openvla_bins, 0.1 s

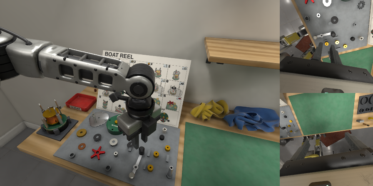R 396 4 198, 0 81 58, 97 13 -18, 110. L 0 145 410, 0 82 58, 75 -38 54, 24. Base. Head 13 36. Camera 481, 0 -81 -58

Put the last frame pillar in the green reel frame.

128 128 128 128 128 128 255 145 136 124 128 133 131 55 128 128 128 128 128
